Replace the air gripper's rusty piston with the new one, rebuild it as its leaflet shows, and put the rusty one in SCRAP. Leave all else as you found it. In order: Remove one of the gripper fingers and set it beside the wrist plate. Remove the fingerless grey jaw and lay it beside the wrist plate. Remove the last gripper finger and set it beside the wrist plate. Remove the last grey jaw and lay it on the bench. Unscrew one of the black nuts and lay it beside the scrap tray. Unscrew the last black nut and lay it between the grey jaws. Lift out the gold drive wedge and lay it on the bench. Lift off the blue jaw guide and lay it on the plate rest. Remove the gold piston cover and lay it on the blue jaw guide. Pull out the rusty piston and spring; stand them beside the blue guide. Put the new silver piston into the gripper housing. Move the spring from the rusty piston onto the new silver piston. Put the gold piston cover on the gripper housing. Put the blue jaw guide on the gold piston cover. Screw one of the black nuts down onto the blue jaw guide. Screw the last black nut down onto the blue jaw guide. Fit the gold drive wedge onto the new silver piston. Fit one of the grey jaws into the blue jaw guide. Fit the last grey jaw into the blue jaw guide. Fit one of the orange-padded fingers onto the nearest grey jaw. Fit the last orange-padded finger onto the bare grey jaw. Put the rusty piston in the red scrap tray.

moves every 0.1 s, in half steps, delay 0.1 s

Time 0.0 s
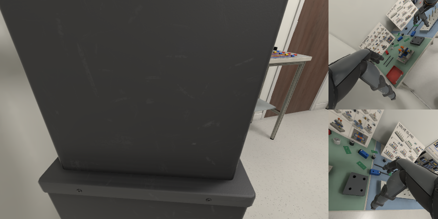C528 R502521471501600500507500600096t517487622i529606624m506607625r482607621e581470407 L406474404500600500494500400096t517513622i529394623m506393625r482393621e479447406

hold
R500494500 L500494500
R500480500e500482500 L500480500e500482500
R500464500e500464500 L500464500e500464500
R499450498e500452500 L499452498e500454500
R499450498e500454500 L501450497e499454498
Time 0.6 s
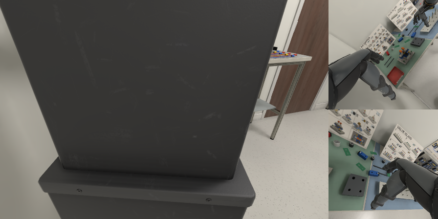C528 R502514471501600500507500600096t517487622i529606624m506607625r482607621e581464407 L406467404500600500494500400096t517513622i529394623m506393625r482393621e479440406

R500452500e500456500 L499452498e500456500
R500458500e500458500 L500458500e500458500
R500466500e500462500 L501466502e501462502
R500478500e500472500 L500480500e501472502
hold
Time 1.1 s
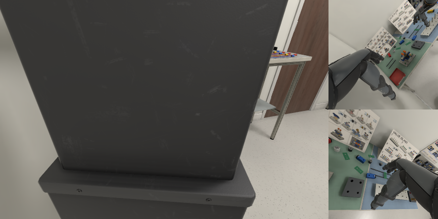C528 R502503471501600500507500600096t517487622i529606623m506607625r482607621e581453407 L406457404500600500494500400096t517513622i529394623m506393625r482393621e479430406

hold
hold
hold
hold
B501500497
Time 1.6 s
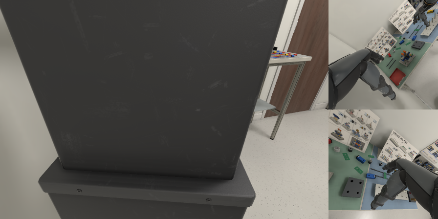C528 R502504471501600500507500600096t517487622i529606623m506607625r482607621e581453407 L406457404500600500494500400096t517513622i529394623m506393625r482393621e479430406

L500498500 B503500489
B505500475
R505502502 B508500462
L506498504 B511499450
L508498503 B513499441
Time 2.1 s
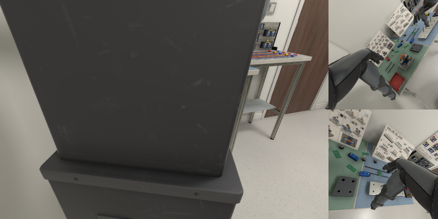C528 R518503474501600500517500599096t517487622i529606623m506607625r482607621e590453401 L415457416500600500484501401096t517513622i529394623m506393625r482393621e488430411

B514499433
R502500499 L502500499 B515499428
B517499424
B517499422
R502500499 B517499423
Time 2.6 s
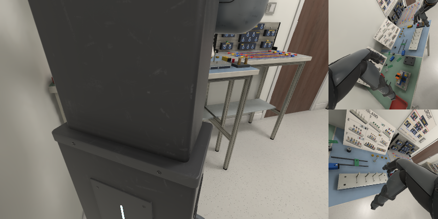C528 R555504472501600500540500592096t517487622i529606623m506607625r482607621e606453387 L443457441500600500461500408096t517513622i529394623m506393625r482393621e509430418

B517499425
B516499430
B513499438
B511499447
B509499458
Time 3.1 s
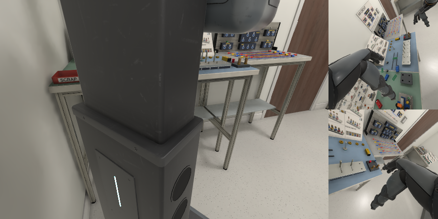C528 R598504460500600499563500577096t517487622i529606623m506607625r482607621e624453361 L480457461500600500437500422096t517513622i529394623m506393625r482393621e540430420

R496498500 B507499469
L496500500 B505500482
R494498502 B504500493
B509500498
L496500500 B520500495
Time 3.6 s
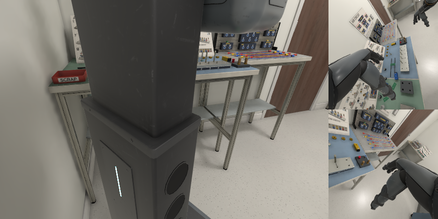C528 R607503456500600500568500573096t517487622i529606623m506607625r482607621e627453357 L490457464500600500432500427096t517513622i529394623m506393625r482393621e548430420

R502502504 B533499490
B545499486
B553499485
B558499484
B559499482
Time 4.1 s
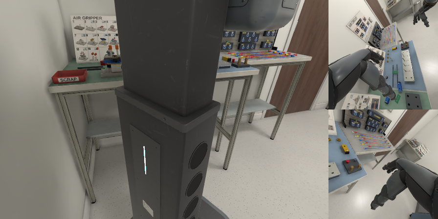C528 R630504469500600499572500569096t517487622i529606623m506607625r482607621e645453368 L514457483500600500428500430096t517513622i529394623m506393625r482393621e568430436

B557499483
B552499485
B544499486
B534499490
B521500495
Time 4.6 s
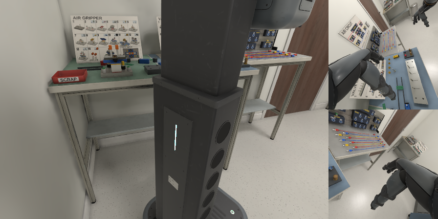C528 R656504480500600499576501565096t517487622i529606623m506607625r482607621e664453378 L541457501500600500424500435096t517513622i529394623m506393625r482393621e592430450

B509500500
hold
hold
hold
hold
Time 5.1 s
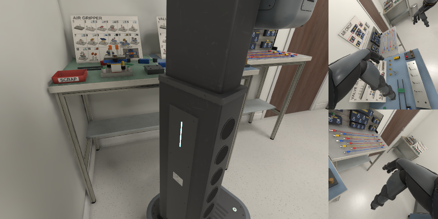C528 R655503481501600500576500565096t517487622i529606623m506607625r482607621e665453380 L540457502500600500425501434096t517513622i529394623m506393625r482393621e593430452

hold
hold
hold
hold
hold
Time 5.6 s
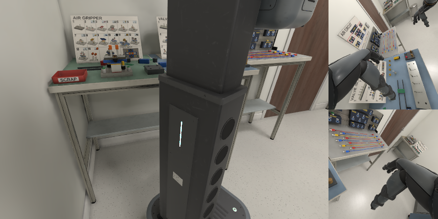C528 R656503481500600499576500565096t517487622i529606623m506607625r482607621e665453380 L541457502500600500424500434096t517513622i529394623m506393625r482393621e593430452

L500500504502498499500
L496500510502492499500e499506509
L489498515504488500500e501518517
L483496522507484501500e499524524
L479494528511478500500e499530529
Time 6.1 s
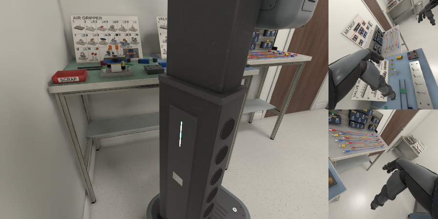C528 R657504481500600499576500565096t517487622i529606623m506607625r482607621e665453380 L539456505500600503430502429096t517513622i529394623m506393625r482393621e593433455

R498500501 L476490531513474499500e498532531
L473486535515472500500e494540537
R500500500 L469482541518470501500e492548542
L466478544522468502500e488554544
L466470544525468503500e483564548
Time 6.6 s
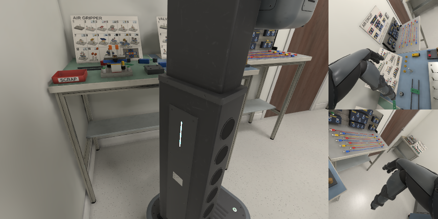C528 R656504481500600499576500565096t517487622i529606623m506607625r482607621e665453380 L533453515498599516449513415096t517513622i529394623m506393625r482393621e592441463

L471462545529470503500e477570549
Re500500500 L476454547533472506500e473576546
L482448546535476507500e466578544
L496442543536482509500e461584542
L512440540537488511500e451590540
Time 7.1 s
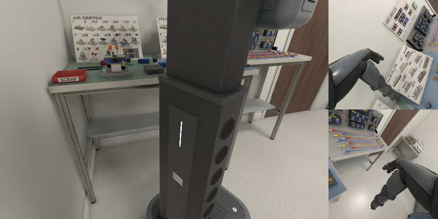C528 R656503481500600500576500565096t517487622i529606623m506607625r482607621e665453380 L526439529485589544471539412096t517513622i529394623m506393625r482393621e584464478

L533444538536496513500e445594534
L558452536534504514500e434600529
L584466535530512516500e425600522
L608488531523520519500e419596514
L628518527514528518500e414592506
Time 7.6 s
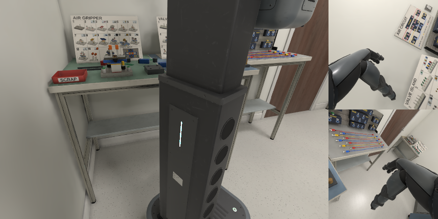C528 R656504481500600499576500565096t517487622i529606623m506607625r482607621e665453380 L544427540477570568461557428096t517513622i529394623m506393625r482393621e566489486

L642554519505534517500e406588498
L654592510495540519500e397582493
L663622495485548521500e392566491
L658614478483554522500e399534503
L633572465486556519500e419496523
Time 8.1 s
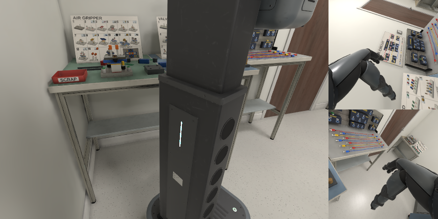C528 R656504481500600499576500565096t517487622i529606623m506607625r482607621e665453380 L586450540490570570427542447096t517513622i529394623m506393625r482393621e539507486

L611540460489558515500e436470533
L595532463488554514500e445458534
L581546466482548514500e446458531
L566566471475542513500e443460526
L549580473470536512500e442462517
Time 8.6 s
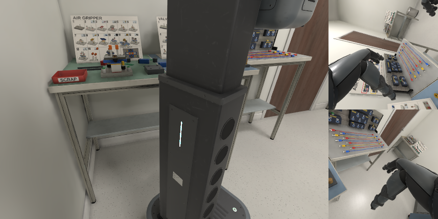C528 R656504481500600499576500565096t517487622i529606623m506607625r482607621e665453380 L611465530508580560405524481096t517513622i529394623m506393625r482393621e524497494

L534584473466528512500e443464513
L521584472463522511500e450464510
L508578473463516509500e453470507
L501570476464512508500e457470505
L495564478466508507500e463468505
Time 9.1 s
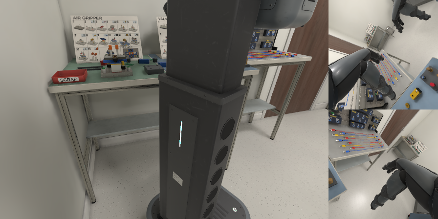C528 R656504481500600499576500565096t517487622i529606623m506607625r482607621e665453380 L615488522506595530401508494096t517513622i529394623m506393625r482393621e511487497

L490554480468504507500e467470503
L486544482472500505500e472474501
L487536484476498504500e476478499
L488530488479498502500e480480499
L492522490484498502500e485484500
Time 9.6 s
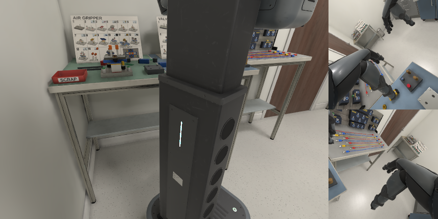C528 R656504481500600499576500565096t517487622i529606623m506607625r482607621e665453380 L612500516501600506400501493096t517513622i529394623m506393625r482393621e504481498

L493514494488498503500e492486501
L497508497
hold
hold
hold
B500500502
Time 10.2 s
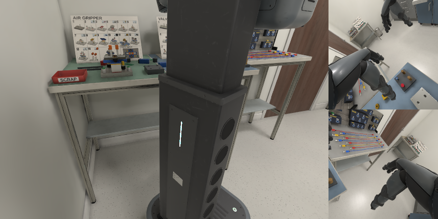C528 R656504481500600499576500565096t517487622i529606623m506607625r482607621e665453380 L611502515500600500400500492096t517513622i529394623m506393625r482393621e502479498

B500500506
B500500513
R500500500 B500500521
R498500501 L496500502 B500500528
B500500535
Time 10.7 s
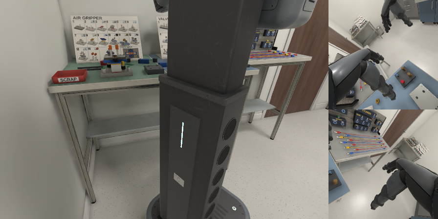C528 R651504487500600500572500569096t517487622i529606623m506607625r482607621e665453386 L604502519500600500401500487096t517513622i529394623m506393625r482393621e496479495

B500500541
B500500547
R498498501 L498498501 B500500552
B500500558
B500500563
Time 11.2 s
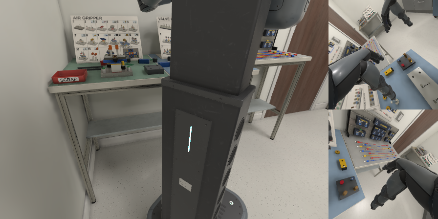C528 R632504502500600500561500580096t517487622i529606623m506607625r482607621e662453403 L580502526500600500404500471096t517513622i529394623m506393625r482393621e480479487

R498500501 L497500499 B500500568
B500500572
R497500499 B500500576
B500500579
B500500582
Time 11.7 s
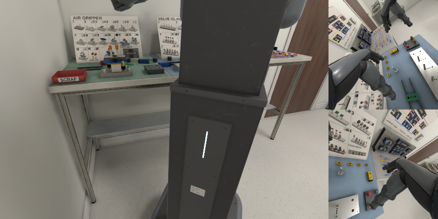C528 R591504521500600500535500594096t517487622i529606623m506607625r482607621e648453437 L535502529500600500417500445096t517513622i529394623m506393625r482393621e449479461

L497500499 B500500584
B500500586
B500500587
B500500587
B500500587
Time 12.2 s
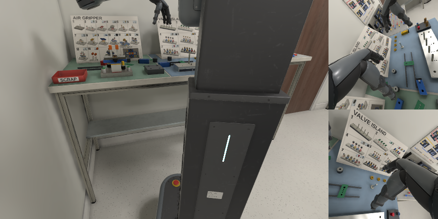C528 R544504528501600500504500600096t517487622i529606623m506607625r482607621e624453466 L488502518500600500438500422096t517513622i529394623m506393625r482393621e427479426

B500500586
B500500585
B500500582
B500500579
B500500575
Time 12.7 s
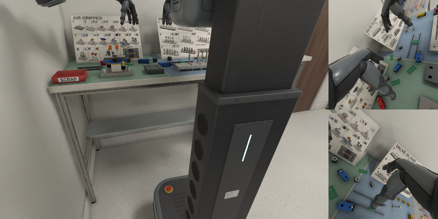C528 R498504520501600500474500596096t517487622i529606623m506607625r482607621e593453485 L447502493500600500465500406096t517513622i529394623m506393625r482393621e418479387

B500500571
B500500567
L503500501 B500500563
B500500557
R503500501 B500500550
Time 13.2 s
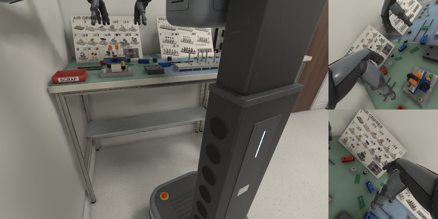C528 R464504504501600500451500587096t517487622i529606623m506607625r482607621e565453493 L422502466500600500488500401096t517513622i529394623m506393625r482393621e419479356

L503498501 B500500545
B500500539
B500500533
L501500502 B500500525
B500500518
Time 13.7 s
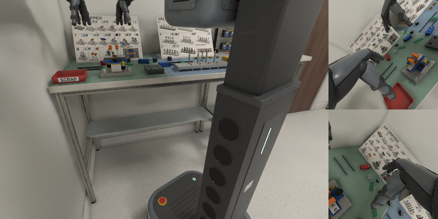C528 R448504491501600500439500580096t517487622i529606623m506607625r482607621e549453495 L411502448500600500502500400096t517513622i529394623m506393625r482393621e423479338

R503500503 B500500511
L503498503
hold
hold
hold
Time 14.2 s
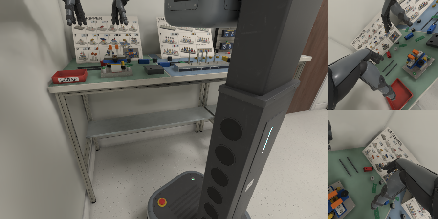C528 R446504490501600500438500578096t517487622i529606623m506607625r482607621e547453495 L410502446500600500504500400096t517513622i529394623m506393625r482393621e424479336

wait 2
Lr500502500
Lr502520501
Lr504551488
Lr505562459
Lr503543450
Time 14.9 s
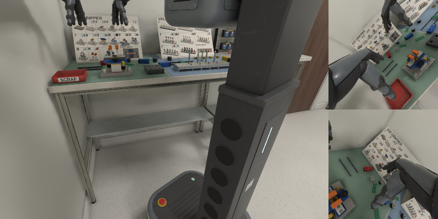C528 R446504490501600500438500578096t517487622i529606623m506607625r482607621e547453495 L410502446500600500504500400096t517513622i529394623m506393625r485431617e424479336

Lr501516463
hold
Lr500501494
Lr500499495
Rr500499500
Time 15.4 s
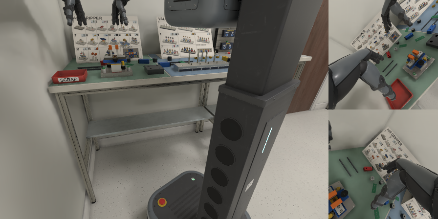C528 R446504490501600500438500578096t517487622i529606623m506607625r482607621e547453495 L410502446500600500504500400096t517513622i529394623m506393625r487461569e424479336

Rr502480501
Rr504448488
Rr505438458
Rr503458448
Rr501485460
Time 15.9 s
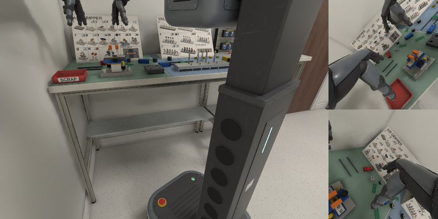C528 R446504490501600500438500578096t517487622i529606623m506607625r487545595e547453495 L410502446500600500504500400096t517513622i529394623m506393625r487459567e424479336

hold
Rr500500495
R501500497t500503501i500498501m500497500r500500498 L500502500t500497501i500502501m500503500
R502504488500504500500t500508502i499492501m500492500 L503512501t500492502i499508501m500508500
R505508476500510500500t500512502i499489501m500488500 L504524505500502500500t500488502i499511501m500512500
